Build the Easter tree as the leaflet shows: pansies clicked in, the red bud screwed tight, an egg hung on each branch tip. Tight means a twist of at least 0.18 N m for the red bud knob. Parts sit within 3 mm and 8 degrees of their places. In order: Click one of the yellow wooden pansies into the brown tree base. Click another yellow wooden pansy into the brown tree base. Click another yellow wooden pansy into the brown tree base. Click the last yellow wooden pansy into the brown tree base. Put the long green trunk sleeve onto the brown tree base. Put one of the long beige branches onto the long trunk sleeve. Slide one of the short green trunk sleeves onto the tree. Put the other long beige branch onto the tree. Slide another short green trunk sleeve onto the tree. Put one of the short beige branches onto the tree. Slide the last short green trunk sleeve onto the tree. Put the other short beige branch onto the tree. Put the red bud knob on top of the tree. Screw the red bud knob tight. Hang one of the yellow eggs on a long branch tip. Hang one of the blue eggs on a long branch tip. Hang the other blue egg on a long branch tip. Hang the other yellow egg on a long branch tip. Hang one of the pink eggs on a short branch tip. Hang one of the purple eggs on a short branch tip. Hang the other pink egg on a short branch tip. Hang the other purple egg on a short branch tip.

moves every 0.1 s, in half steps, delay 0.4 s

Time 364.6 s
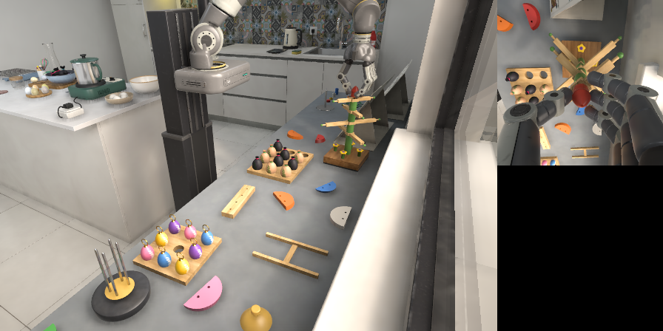C529 R599590555500600500582500442024t500477675i530519677m500524678r470519677e520466576

R500504500
R500504500
hold
hold
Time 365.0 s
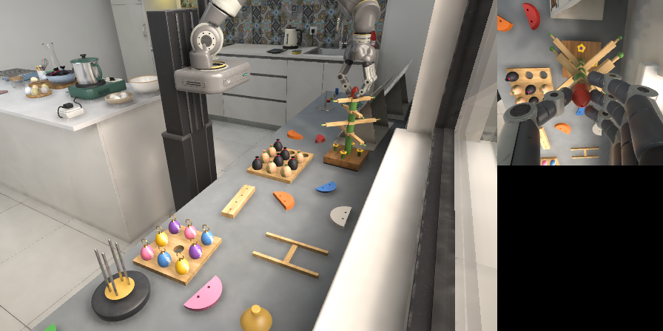C529 R599590555500600500582500442024t500477675i530519677m500524678r470519677e520466576

R499500498500516500500e501502512
R499500498500534500500e503504525
R500500500500552500500e506508538
R500500500500568500500e506510542
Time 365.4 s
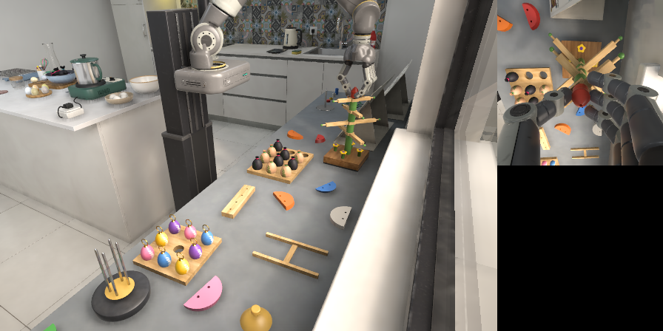C529 R599591555500600500582500442024t500476676i530519677m500524678r470519677e520466576

R500500500500582500500e507510537
R501500502500594500500
R503500500500598500500
R502500499500598500500
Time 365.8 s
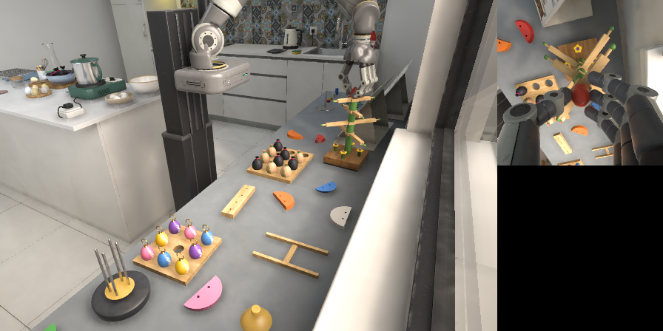C529 R599591555500600500554500416024t500476676i530519677m500524678r470519677e521468583

R502500499500600500500
R503500500498600501500
R503500500498600501500
R502500499500600500500
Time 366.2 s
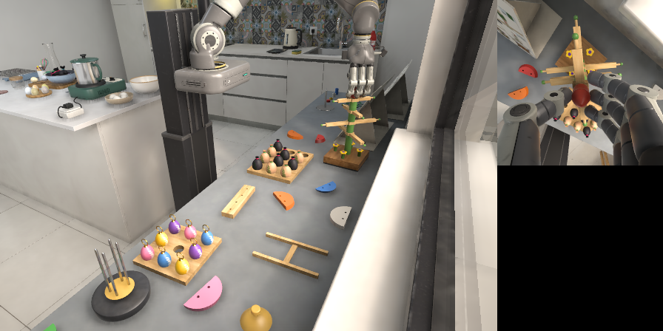C529 R599591555500600501483501401024t500476676i530519677m500524678r470519677e523470590

R502500499500600500500
R502500499500596500500
R502500499500588500500
R500502500500576500500
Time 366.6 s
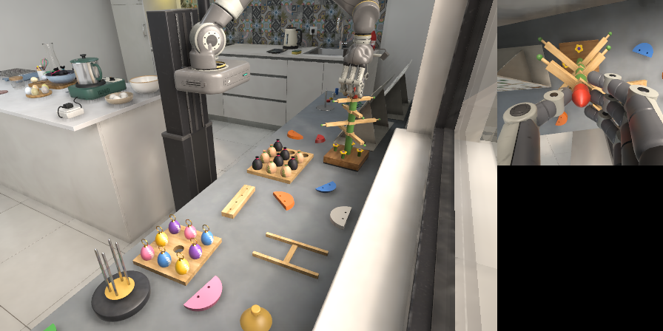C529 R600591555500600500419500441024t500476675i530519677m500524678r470519677e524473595

R500500500500558500500
R500500500500540500500
R501502502500520500500
R500500500500506500500
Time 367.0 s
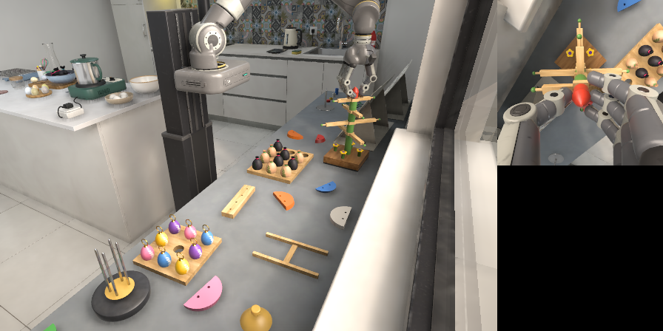C529 R600591555500600500400500510024t500477675i530519677m500524678r470519677e525475600

hold
hold
R500500500500514500500
R500500500500532500500
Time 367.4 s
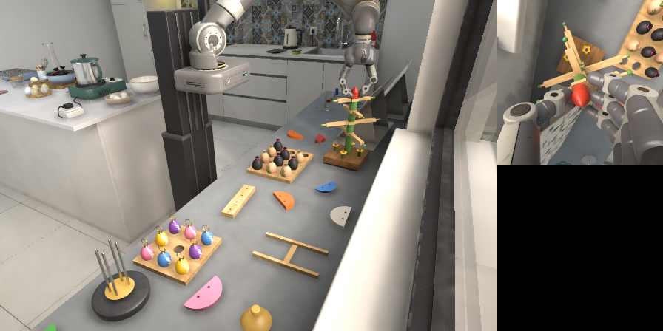C529 R600591555500600500403500524024t500477675i530519677m500524678r470519677e526476601

R500500500500552500500
R500502500500568500500
R500502500500582500500
R499502498500594500500
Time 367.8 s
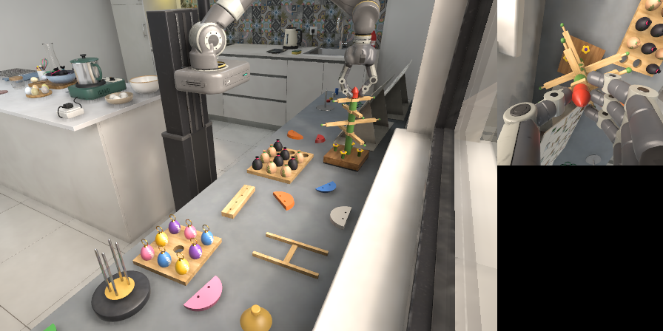C529 R600591555500600500406500535024t500477675i530519677m500524678r470519677e526476602

R499502498500600500500
R500500500500600500500
R500502500500598500500
R500502500500598500500
